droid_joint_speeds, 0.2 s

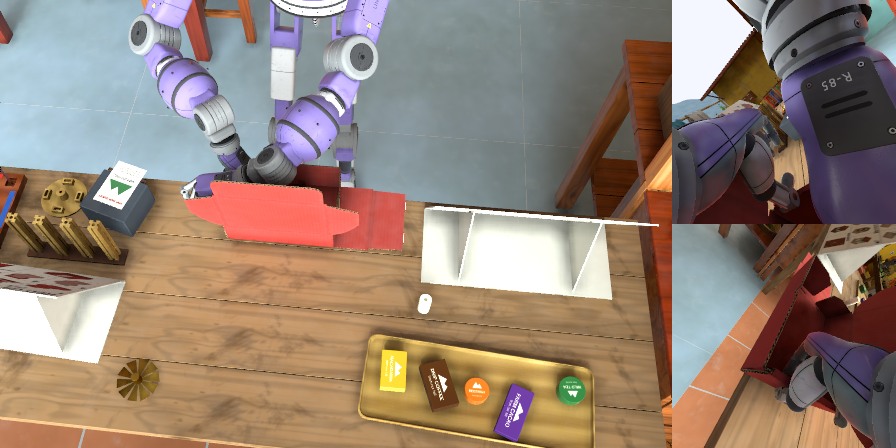R joints 60 31 -50 94 43 -71 -41, 523 -121 814, 27 -36 -89, 24 92 -30, 1, tips 14 36 122, 16 58 122, 6 45 63, -10 45 58. L joints 82 -6 -55 32 100 -47 -83, 600 -170 870, 18 -37 -91, -6 92 -38, 29, tips 16 -15 107, 16 -76 107, 6 -44 74, -10 -40 66. Torso joints 455. Base. Camera 1316 214 2142, -48 -6 -88, -10 100 -2

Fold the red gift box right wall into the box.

[0.17, -0.12, -0.16, -0.17, -0.03, -0.24, -0.15, 1.00, 0.000, 0.000, 0.000, 0.000, 0.000, 0.000, 0.000, 0.000, 0.000, 0.000, -0.003, -0.006, 0.00, 0.00, 0.00, 0.01, 0.00, 0.00, 0.00, 0.66, 0.000, 0.000, 0.000, 0.000, 0.000, 0.000, 0.000, 0.000, 0.000, 0.000, 0.000, 0.000, 0.000, 0.000, 0.000, 0.00]
